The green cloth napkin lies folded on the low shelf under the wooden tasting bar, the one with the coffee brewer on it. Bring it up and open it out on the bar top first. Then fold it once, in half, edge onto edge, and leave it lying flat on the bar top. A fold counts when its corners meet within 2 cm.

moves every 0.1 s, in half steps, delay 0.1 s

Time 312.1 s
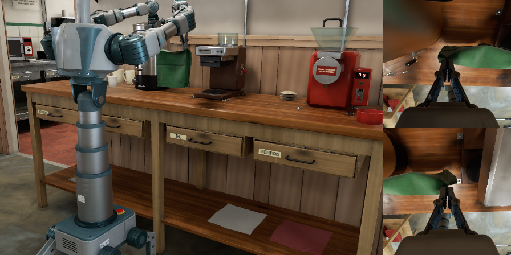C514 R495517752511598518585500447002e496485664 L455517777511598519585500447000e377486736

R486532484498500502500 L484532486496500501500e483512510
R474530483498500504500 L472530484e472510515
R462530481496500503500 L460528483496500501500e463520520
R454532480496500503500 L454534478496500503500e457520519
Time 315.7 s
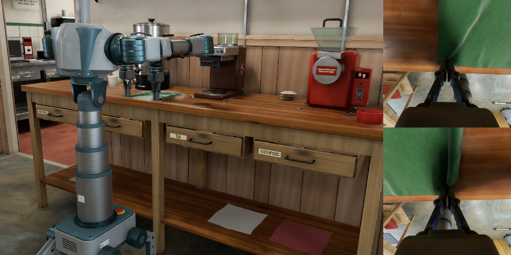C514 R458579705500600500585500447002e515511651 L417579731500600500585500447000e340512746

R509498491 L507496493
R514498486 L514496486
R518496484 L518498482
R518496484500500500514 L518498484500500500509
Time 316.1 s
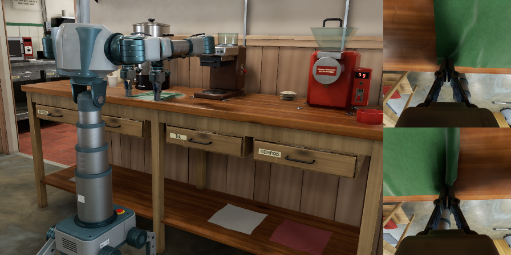C514 R461579703500600500585500447002e517511648 L419579729500600500585500447000e343512746

R514500488500500500508 L509500491
R507504491500500500516 L498502498500500500515
R503502494 L494502501
R505500495498500500518 L492498503500500500512
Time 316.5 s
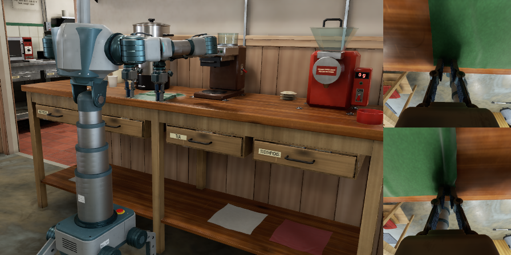C514 R463580702500600500585500447018e519511646 L420579728500600500585500447018e344513747

R507500495 L492498503
R505494495 L494492501
R503464494500500500497 L496462500500500500497
R503430494500500500494 L498428500502500500494
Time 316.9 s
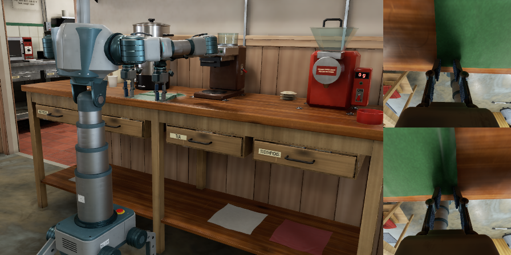C514 R464577701500600500585500447028e520510644 L419576729500600499585500447028e342511746

R501414494e499452492 L496414498e498456498
R499420494e498472498 L496420498500500500500e497458496
R498450498e496474500 L498450498
R500484498e496482501
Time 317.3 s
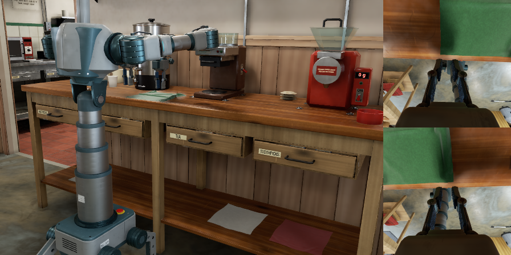C514 R464562700500600500585500447022e520504643 L418561729500600500585500447022e341504746

Re500498500
hold
L500496498
hold
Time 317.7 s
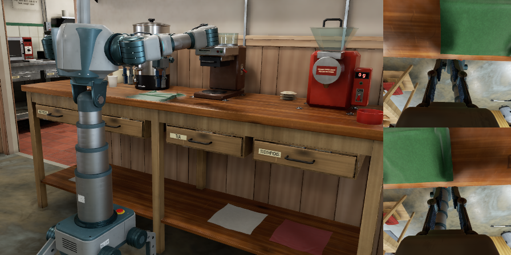C514 R465561700500600500585500447022e520501643 L419561729500600500585500447022e341503746

hold
hold
L500498500
hold
hold
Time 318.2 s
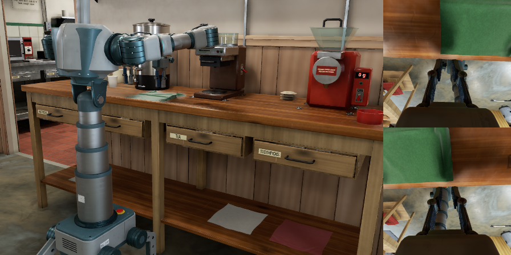C514 R465562700500600499585500447022e520501643 L419561729500600500585500447022e341504746

hold
R498522500 L500524496
R496546501502500498500 L501548494
R494554501 L501554494
R496546500 L500546496
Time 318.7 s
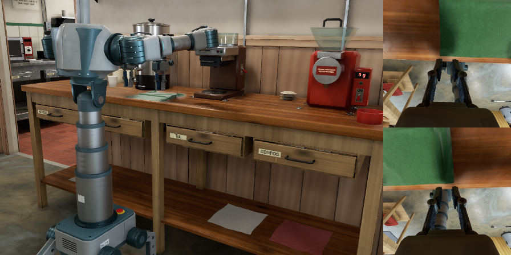C514 R464567701500600500585500447022e519504644 L419567729500600500585500447022e341506746

R496538500 L499538496
R498530498 L499530496
R500524498 L500524496
R500518498 L500520498
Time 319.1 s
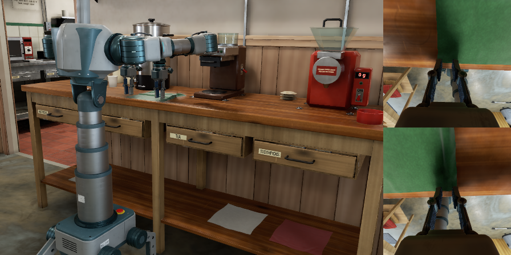C514 R464577701501600500585500447022e519510645 L419577728500600500585500447022e342512746

R498514498 L498514498
R498508498 L498508498e502500500
R500502498
hold
